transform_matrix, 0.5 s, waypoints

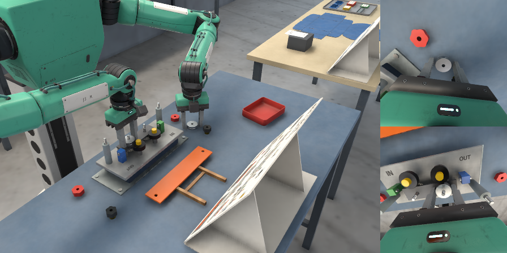R 463 -69 89, 1 0 -100, 0 -100 0, 39. L 510 200 13, 0 0 -100, 70 72 0, 50. Base. Camera 1102 -624 713, -48 66 -57, 81 59 -1
right matrix: 1.000 0.003 0.008 0.463 0.003 -1.000 0.002 -0.069 0.008 -0.002 -1.000 0.089; gripper: 0.039
left matrix: -0.717 0.697 0.003 0.510 0.697 0.717 0.001 0.200 -0.002 0.003 -1.000 0.013; gripper: 0.050
base: 0.000 0.000 0.000

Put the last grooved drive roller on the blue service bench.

right matrix: 1.000 0.011 0.006 0.464 0.011 -1.000 -0.005 -0.071 0.006 0.005 -1.000 0.090; gripper: 0.027
left matrix: -0.717 0.697 0.005 0.511 0.697 0.717 0.002 0.197 -0.002 0.005 -1.000 0.013
